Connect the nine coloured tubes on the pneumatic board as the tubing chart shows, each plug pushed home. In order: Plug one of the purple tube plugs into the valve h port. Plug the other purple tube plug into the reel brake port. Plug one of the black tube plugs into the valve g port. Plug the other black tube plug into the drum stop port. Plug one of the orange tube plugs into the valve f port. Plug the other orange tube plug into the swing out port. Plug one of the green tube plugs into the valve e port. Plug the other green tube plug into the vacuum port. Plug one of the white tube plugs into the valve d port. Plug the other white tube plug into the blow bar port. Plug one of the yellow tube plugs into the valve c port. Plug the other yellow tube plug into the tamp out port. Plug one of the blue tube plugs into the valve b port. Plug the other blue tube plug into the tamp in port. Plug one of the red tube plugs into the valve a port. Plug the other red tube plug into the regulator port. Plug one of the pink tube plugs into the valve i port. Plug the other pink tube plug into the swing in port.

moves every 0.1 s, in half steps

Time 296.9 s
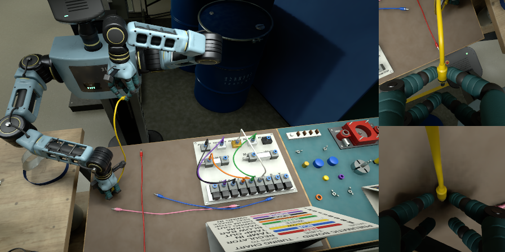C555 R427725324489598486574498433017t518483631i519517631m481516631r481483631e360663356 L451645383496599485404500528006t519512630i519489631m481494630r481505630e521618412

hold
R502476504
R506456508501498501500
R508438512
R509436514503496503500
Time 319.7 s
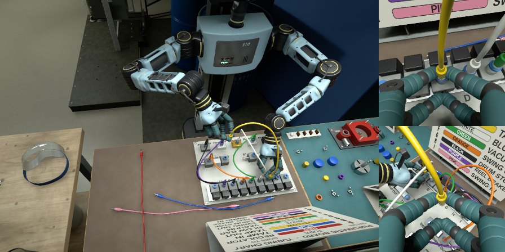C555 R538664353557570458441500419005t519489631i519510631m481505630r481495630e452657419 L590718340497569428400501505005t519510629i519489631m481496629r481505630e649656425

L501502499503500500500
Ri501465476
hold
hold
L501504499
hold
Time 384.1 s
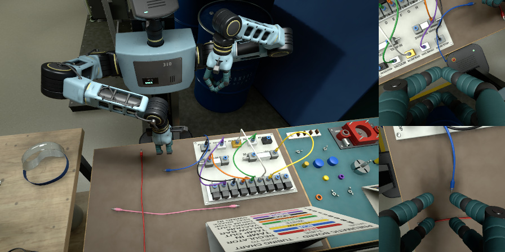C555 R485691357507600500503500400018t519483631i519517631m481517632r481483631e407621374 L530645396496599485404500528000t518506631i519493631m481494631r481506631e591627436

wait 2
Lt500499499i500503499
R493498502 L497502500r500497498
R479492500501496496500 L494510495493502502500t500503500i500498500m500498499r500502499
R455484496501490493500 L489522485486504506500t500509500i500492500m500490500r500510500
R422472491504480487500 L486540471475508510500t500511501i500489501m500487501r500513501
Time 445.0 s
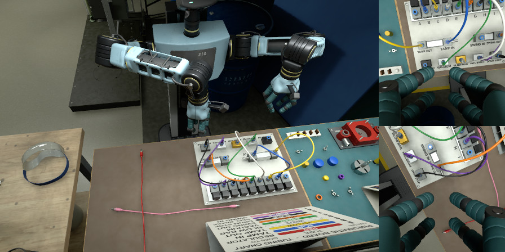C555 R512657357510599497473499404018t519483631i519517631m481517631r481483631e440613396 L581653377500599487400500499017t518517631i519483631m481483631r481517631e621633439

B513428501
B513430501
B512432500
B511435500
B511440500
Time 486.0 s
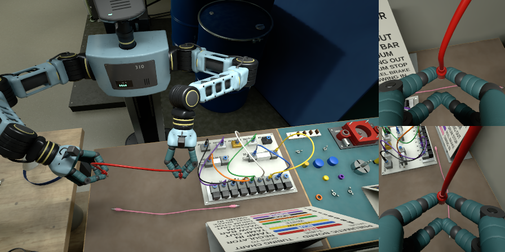C555 R441657314571570493489500401005t519490629i519511630m481505630r481496630e351636374 L500657317496573432400500505005t518510630i519489630m481495630r481504630e555637406

L500498503i502533478 B498511500
Li502533478 B497520500
Li502533478 B496528500
Li502533478 B494536500
Li502533478 B492544500
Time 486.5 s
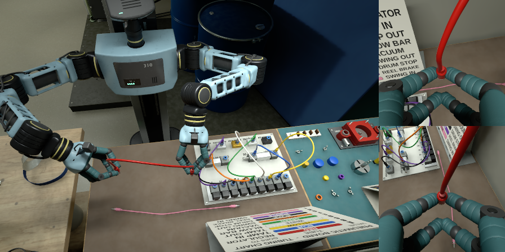C555 R451657318571570493489500401005t519490629i519511630m481505630r481496630e362636377 L511657320496573432400500505005t518510630i519489630m481495630r481504630e566637410

Li502534478 B491551500
Li502534478 B491557500
Li502534478 B490562500
Li502534478 B489566500
Li502534478 B488569500
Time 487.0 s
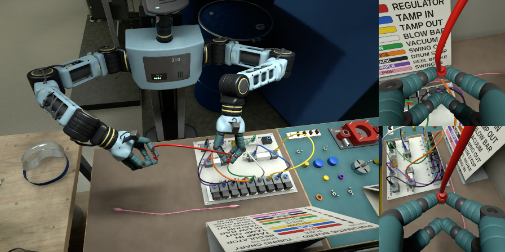C555 R480657328571570493489500401005t519490629i519511630m481505630r481496630e391636387 L540657330496573432400500505005t518510630i519489630m481495630r481504630e595636419

Li502534478 B488570500
Li502534478 B488571500
Li502534478 B489571500
Li502534478 B489570500
Li502534478 B489567500
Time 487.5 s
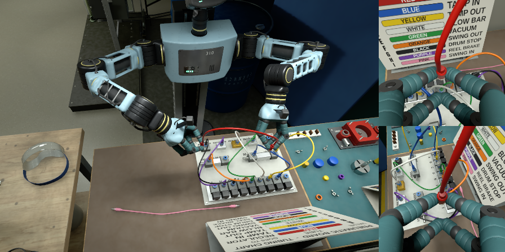C555 R516657340571570493489500401005t519490629i519511630m481505630r481496630e426636399 L575657342496573432400500505005t518510630i519489630m481495630r481504630e630636431

Li502534477 B489564500
Li502534477 B490559500
Li502534477 B491553500
Li502534477 B492546500
Li502534477 B493540500
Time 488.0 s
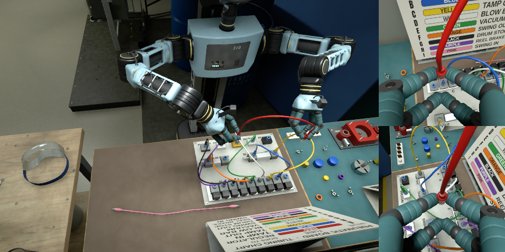C555 R545657350570571493489500401005t519490629i519511630m481505630r481496630e455636409 L604657352496573432400500505005t518510630i519489630m481495630r481504630e659636441

Li502534477 B495532500
Li502534477 B496524500
Li502534477 B498515500
Li502534477
Li502534477
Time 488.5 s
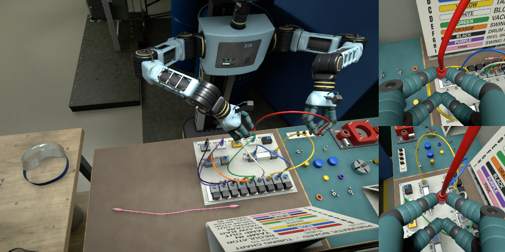C555 R555657353570571493489500401005t519490629i519511630m481505630r481496630e465636412 L615657355496573432400500505005t518510630i519489630m481495630r481504630e669636444

Li502534477
Li502534477
Li502534477
Li502534477
Li502534477
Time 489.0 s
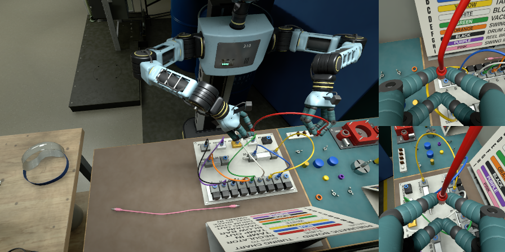C555 R555657353571570493489500401005t519490629i519511630m481505630r481496630e465636412 L614657355496573432400500505005t518510630i519489630m481495630r481504630e669636444

Li502534477
Li502534477
Li502534477
Li502534477
Li502534477
Li502534477
Li502534477
R500500503500504500500 L499506501i502534477
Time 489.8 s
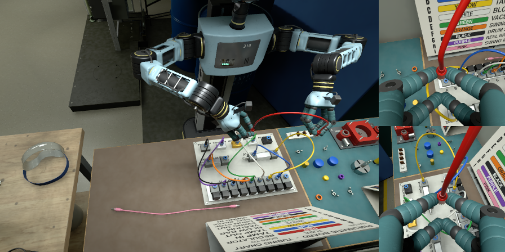C555 R554657353571570493489500401005t519490629i519511630m481505630r481496630e465636412 L614657355496573432400500505005t518510630i519489630m481495630r481504630e669636444

R502504504500508500500 L499522499i502534477
R503508508500518500500 L497548492i502534477
R505514510500530500500 L496578483499500501500i502534477
R505518513500542500500 L495602479i502534477
R506522514500548500500 L495620476499500504500i502534477
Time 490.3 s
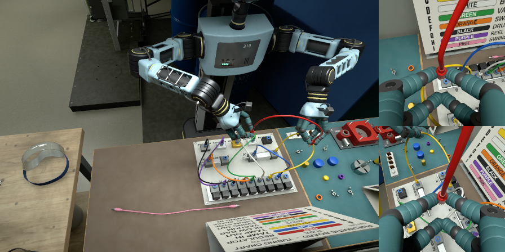C555 R555660353568571480472501404005t519490629i519511630m481505630r481496630e462636414 L613670352496573432400499505005t518510630i519489630m481495630r481504630e669641443

R509524514500550500500 L491624478i502534477
R511524515499550501500 L491622481
R510520512499544501500e501470514 L488610484
R507514510499534499500e503472511 L487598485499502501500e488534484
R505508507499524499500e505480507 L484580482
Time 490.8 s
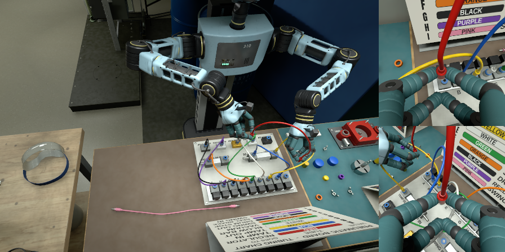C555 R557664355559571460444500417005t519490629i519511630m481505630r481496630e460631418 L611693347495573432400498505005t518510630i519489630m481495630r481504630e668650440

R502504507 L484564479
R500502506500506500500 L483546477
R500500503 L486530479
L491516486
hold
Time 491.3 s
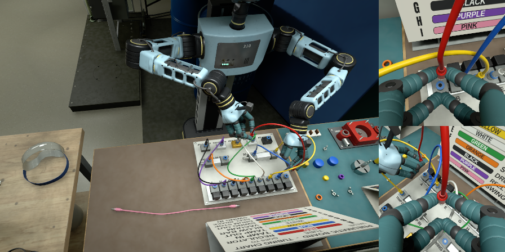C555 R557665355557570458441500419005t519490629i519511630m481505630r481496630e460630419 L609701343494573432400498506005t518510630i519489630m481495630r481504630e665653436

hold
hold
L500514503504500498500
L500530506510498498500
L500544506510498498500
L500548506
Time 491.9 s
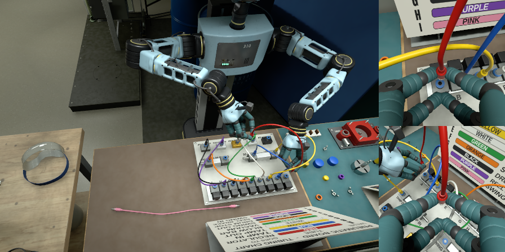C555 R557665355557570458441500419005t519490629i519511630m481505630r481496630e460630419 L609705343495575434400498505005t518510630i519489630m481495630r481504630e664655435

L502544504
L500538503
L500532503
L500526503
L500518503
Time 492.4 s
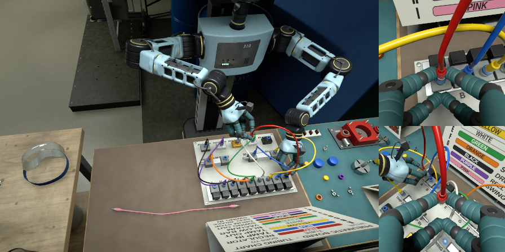C555 R557665355557570458441500419005t519490629i519511630m481505630r481496630e460630419 L609713343496576435400498505005t518510630i519489630m481495630r481504630e663658434

hold
hold
hold
L499502501
hold
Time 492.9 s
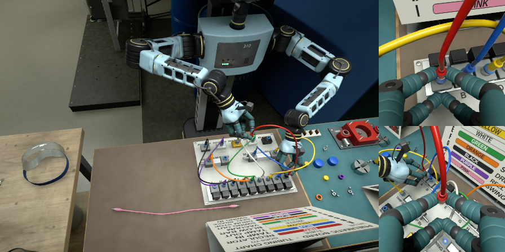C555 R557665355557570458441500419005t519490629i519511630m481505630r481496630e460630419 L609714343496576435400498505005t518510630i519489630m481495630r481504630e663658434

L499504501
Rt500521489i500466477 L499508501
L499512501503502500500
L499516501
L499518501
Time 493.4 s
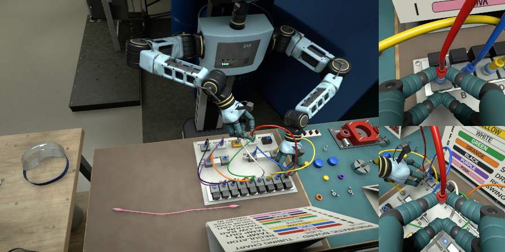C555 R557665355557570458441500419005t519490630i519511630m481505630r481496630e460630419 L609715343495576435400498505005t518510630i519489630m481495630r481504630e663659434

L500520503
L499522501
L499526501t500478487i500533478
L500528500
L500530500
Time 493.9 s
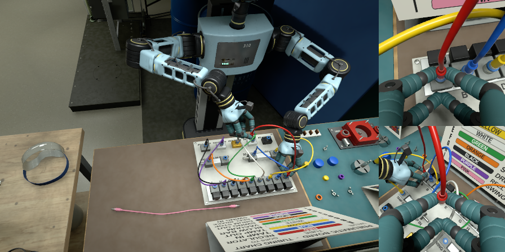C555 R557664355557570458441500419005t519490630i519511630m481505630r481496630e460630418 L609717343495576435400498506005t519509629i519488630m481495630r481504630e663660434

L499528501
L500530500
hold
L501500499503500500500
hold
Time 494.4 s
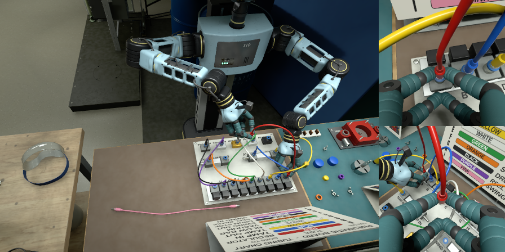C555 R557664356557570458441500419005t519490630i519511630m481505630r481496630e460630418 L608717343495575434400499506005t519508628i519487630m481495630r481504630e662661434

hold
hold
hold
hold
L501502501503500500500
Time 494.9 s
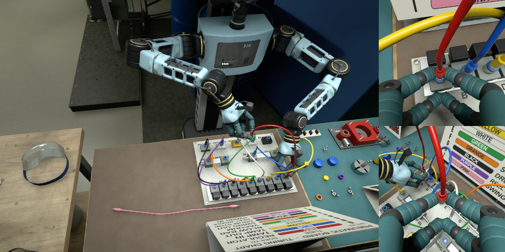C555 R557664355557570458441500419005t519490630i519511630m481505630r481496630e460630419 L608717343495576435400499506005t519508628i519487630m481495630r481504630e663660434

L501500501
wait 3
Lt500483492i500529484m500526483r500474483
Lt500493498i500512496m500511495r500489495
Lt500501500i500499500m500499500r500501500
Lt500503500i500497500m500497500r500503500
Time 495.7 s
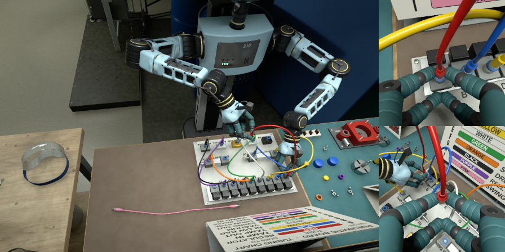C555 R557664355557570458441500419005t519490630i519511630m481505630r481496630e460630419 L609717343495576435400499506009t519510629i519485631m481493630r481506631e663660434

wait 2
Li500500499
Li500503500
Lt500501500i500501500m500497500r500502500
L500494508m500498500
L501486514r500501500
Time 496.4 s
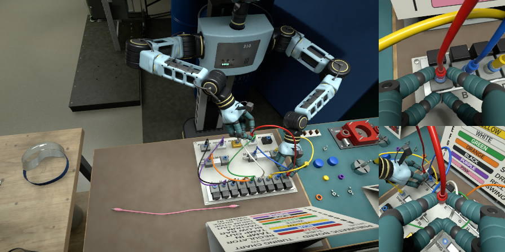C555 R557665355557570458441500419005t519490630i519511630m481505630r481496630e460630419 L609717343495576436400499506011t519513629i519485630m481490630r481509630e663660434

L501472525t500499500
L502458537
L504442549t500501500i500499500m500495500r500506500
L506428562t500503501m500494501r500507500
L506414573t500504502r500506501
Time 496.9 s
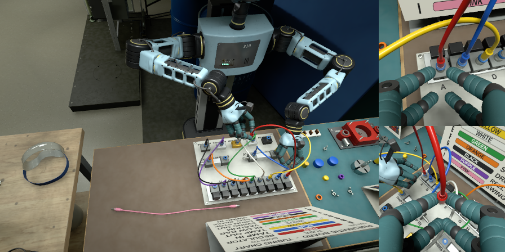C555 R557665355557570458441500419005t519490630i519511630m481505630r481496630e460630419 L609708351495576435400498506013t519513629i519484630m481487630r481513630e667656438

R502500504 L506404582i500499501m500497501r500504501
R509498511500502500500 L507398587t500502501
R521498522500504503500 L508396589503500500500
R540496542502508504500 L508396586508500500500m500499500e524454541
R559494560502512504500 L506396582515500498500
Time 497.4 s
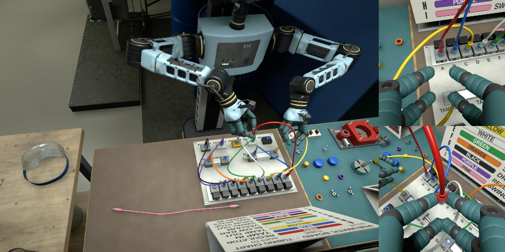C555 R559664358556571457439500420005t519490630i519511630m481505630r481496630e462628418 L610689367495576436400498506017t519516631i519483631m481484631r481517631e675649448

R581492580502514507500 L506396573527500497500
R596492594503518508500e580432492 L507396563535500497500
R604492603503518508500e600424494 L514400556541498497500
R608492607503520508500e613424501 L526404551544498497500
R605496604503520508500e622432506 L552416550541498497500
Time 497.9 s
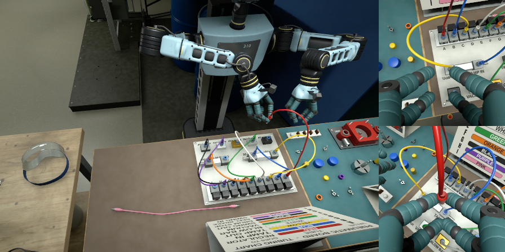C555 R578663375546575453431498428005t519490630i519511630m481505630r481496630e478615417 L613669380497588454400499504017t519516631i519483631m481483631r481517631e674639450

R602502602503520508500e626442510 L579430550538498497500
R590522585505516507500e619460509 L604446552535496497500
R577542567503512506500 L621456551534494499500
R556572540502508504500 L627460551531494499500
R538594518 L621464546530494497500
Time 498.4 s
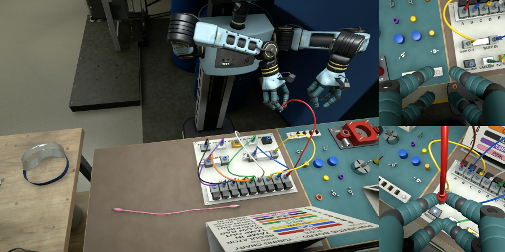C555 R595669391537578449423495436005t519490630i519511630m481505630r481496630e501607419 L633658390498597476400499501017t519516631i519483631m481483631r481517631e677637457

R521604503 L596472537524494498500
R511602497e530566446 L568480527518496498500
R505596494e511616417 L543486518513498498500
R504596493e499652407 L525490512
R502598491e497656421
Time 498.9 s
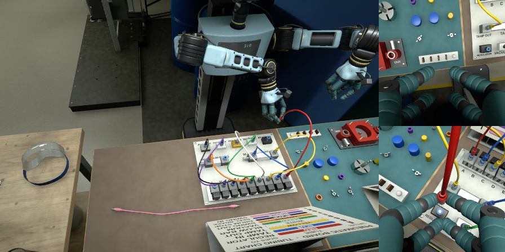C555 R599689391536579450423495437005t519490630i519511630m481505630r481496630e507622408 L648654396499599488400499499017t519516631i519483631m481483631r481517631e679638461

R500590494e500634446 L502498504
R500574500e503602467
R499552501e499574480
R497534503e500550489
R497520503
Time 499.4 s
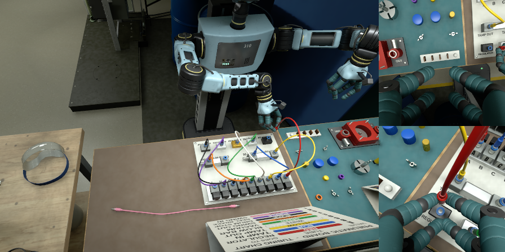C555 R600703390536578449423495437005t519490630i519511630m481505630r481496630e507642400 L648654396500599488400500499017t519516631i519483631m481483631r481517631e680638461

hold
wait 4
R497498500
L496498502
L494498500
R496498502
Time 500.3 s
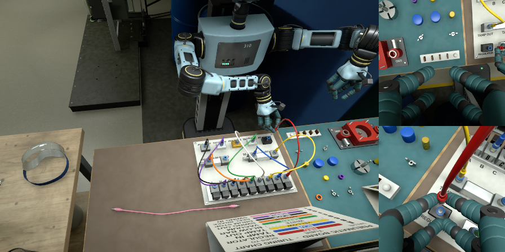C555 R600704390536578449423495437005t519490630i519511630m481505630r481496630e507644400 L648654396500599488400500499017t519516631i519483631m481483631r481517631e679638461

hold
hold
hold
R497502503
R493516507503502500500
R491530510e494534495
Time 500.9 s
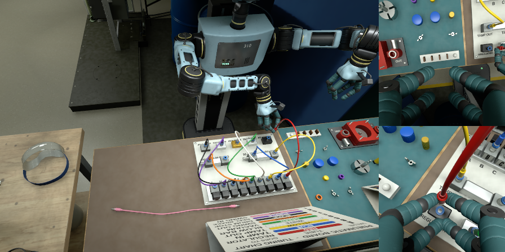C555 R599705390536578449423495437005t519490630i519511630m481505630r481496630e507644400 L648654396500599488400500499017t519516631i519483631m481483631r481517631e679637461

R491542510504502501500e500548494
R493546507e497550494
R496544504e498546496
R497538503e497540497
R497532503
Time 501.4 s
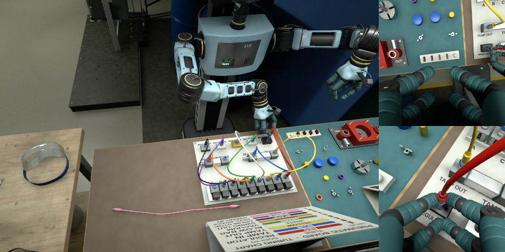C555 R598714391535580451422496437005t519490630i519511630m481505630r481496630e507653399 L648654396500599488400500499017t519516631i519483631m481483631r481517631e679637461

R497528503
hold
hold
hold
hold
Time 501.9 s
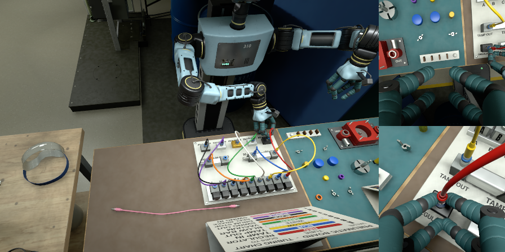C555 R598717391535579450422496438005t519490630i519511630m481505630r481496630e507656399 L648654396500599488400500499017t519516631i519483631m481483631r481517631e679638461

R499504501
R499508501e497516500
R499512501e497524500
R497514500e492532500
R497516503e496534502
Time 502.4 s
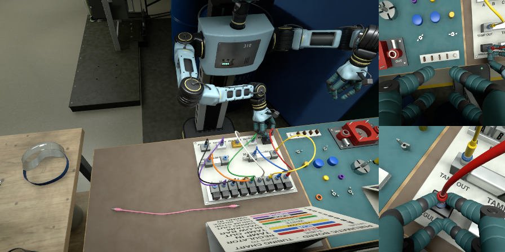C555 R598718391535579450422496438005t519490629i519511630m481505630r481496630e507658399 L648654396500599488400500499017t519516631i519483631m481483631r481517631e679638461

R499518501e496532502
R499522501e497536503
R497526500e497532503
R497528500e499534504
R499526501e496534504
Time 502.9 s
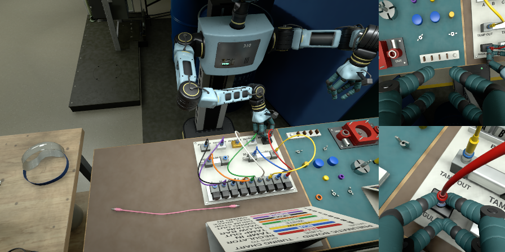C555 R598720391536578450422496438005t519490629i519511630m481505630r481496630e506664399 L648654396500599488400500499017t519516631i519483631m481483631r481517631e679638461

R499530501e496534504
R499498499501500501500e499494499
R500492497e503480497
Re503480497
hold
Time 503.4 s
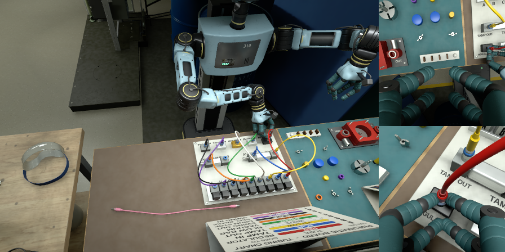C555 R598720391536579450422496438005t519490629i519511630m481505629r481496630e506665399 L648654396500599488400500499017t519516631i519483631m481483631r481517631e679638461

hold
hold
R499494499503500500500e499508501
Re496512502
R499492499e497518503
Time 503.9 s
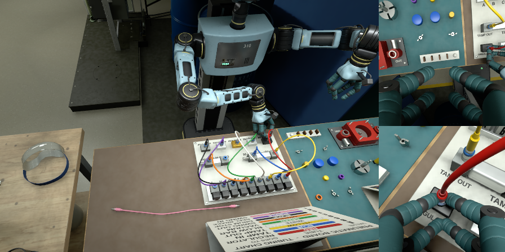C555 R598720391535580451422496438005t519490629i519511630m481505629r481496630e505665399 L648654396500599488400500499017t519516631i519483631m481483631r481517631e679638461

Re497518503
hold
hold
Rt500522488i499467478
hold
hold
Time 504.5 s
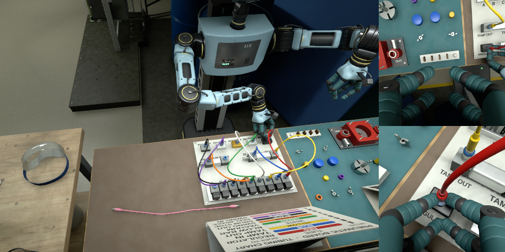C555 R598720392535580452422496438005t519490629i519511630m481505629r481496630e505668400 L648654396500599488400500499017t519516631i519483631m481483631r481517631e679638461

R499498501500500500500
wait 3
R499498501
hold
Rm500470477r500530477
Rm500471477r500529477
Rt500515492i500475486m500479486r500521485
R497496500t500505498i500492497m500496497r500505497
R499492499499500499500t500499500i500501500m500505500r500495500e496510502
Rt500497500i500503499m500507500r500493500e500512503
Ri500502499
Rm500503501r500497501
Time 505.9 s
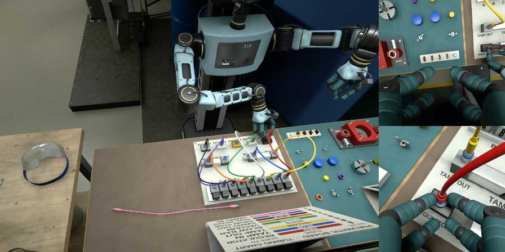C555 R598719391535580451422496438011t519486630i519514630m481512629r481489629e505669400 L648654396500599488400500499017t519516631i519483631m481483631r481517631e679638461

Rm500500501
Rm500499500r500501500e499508501
R497498503t500498500i500501501m500500499r500501500e497516503
R495492506m500500499e496520504
R492482512t500499500m500503500r500498500e496518504
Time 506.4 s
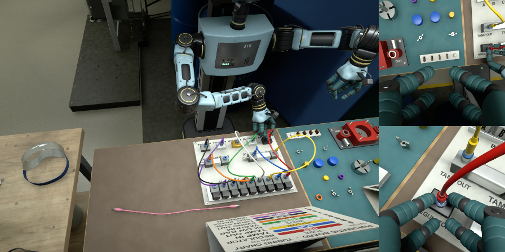C555 R598718391536580451422497438014t519485629i519515631m481512629r481490630e504671400 L648654396500599488400500499017t519516631i519483631m481483631r481517631e679638461

R484468521t500500501i500501500m500504501r500494501e490520505
R479452529501500501500t500499501i500502500m500504502r500494501e490520505
R472432537506500505500m500503501e494514503
R466414543512500511500t500499501m500502501e500492497
R465394547519500515500e512468492
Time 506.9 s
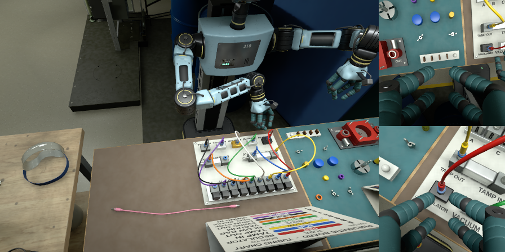C555 R593707398533582454422497437017t519484631i519517631m481516631r481484631e503674401 L648654396500599488400500499017t519516631i519483631m481483631r481517631e679638461

R465380547526500519500e524442489
R468368544531500523500e532428489
R471362541532500524500e534404490
R475358536534500525500t500499500e529378494 Le499498499
R479356532534500525500e523354505
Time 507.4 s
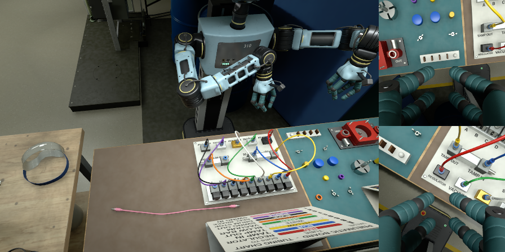C555 R587681406520594472422498437018t519483631i519517631m481517631r481484631e508659399 L648654396500599488400500499017t519516631i519483631m481483631r481517631e679637461

R481358526532500524500e515348516
R487366520529500521500e513354528
R491388516525500517500e510382531
R493418510519500512500e508412529
R496452507e505450518
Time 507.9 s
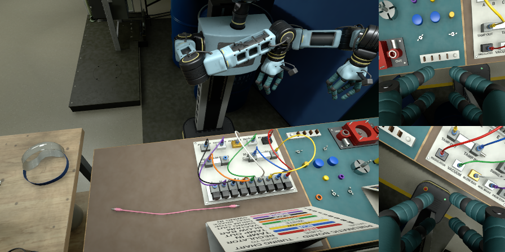C555 R585659409507599489423499436018t519483631i519517631m481517631r481484631e510632403 L648654396500599488400500499017t519516631i519483631m481483631r481517631e679637461

Re502476510
hold
hold
hold
hold
B501495500
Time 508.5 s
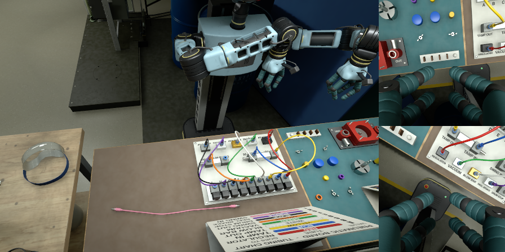C555 R585657409506599491423499436018t519483631i519517631m481517631r481484631e510629404 L648654396500599488400500499017t519516631i519483631m481483631r481517631e679637461

B503486500
B504476500
B506467500
B507459500
B509451500
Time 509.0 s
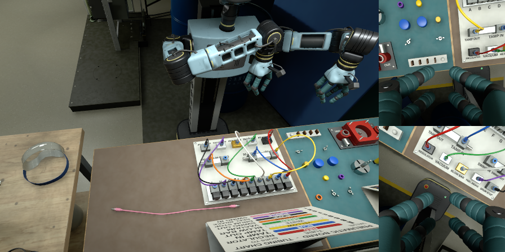C555 R570657404507599491423499436018t519483631i519517631m481517631r481484631e497629400 L633654391500599488400500499017t519516631i519483631m481483631r481517631e666637456

B510444500
B512438501
B512434501
B513431500
B513429500
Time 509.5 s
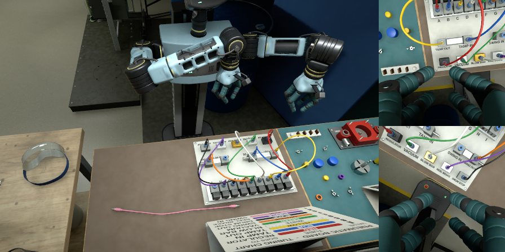C555 R538657393506599491423499436018t519483631i519517631m481517631r481484631e467629389 L601654379500599488400500499017t519516631i519483631m481483631r481517631e636637445

B513429500
B513430500
B512432500
B512435500
B511439500
